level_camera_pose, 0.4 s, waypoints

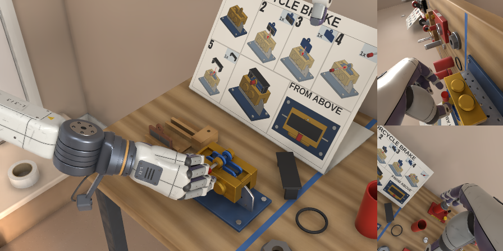R 177 235 502, 0 100 0, 68 0 74, 96, tips 15 -12 123, 21 106 124, 4 106 125, -13 107 122, -28 104 102. L 10 588 557, 67 44 60, -67 -1 75, 15, tips 15 -26 124, 15 -69 125, 6 -43 74, -10 -40 66, -22 -39 59. Camera 1554, -1 65 76, 100 2 0
R544559376500600500568500574096t500500500i500500500m500500500r500500500l500500500 L502647389567544560433499575015t500500500i500500500m500500500r500500500l500500500

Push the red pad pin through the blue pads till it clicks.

L500647386574536557439499579015
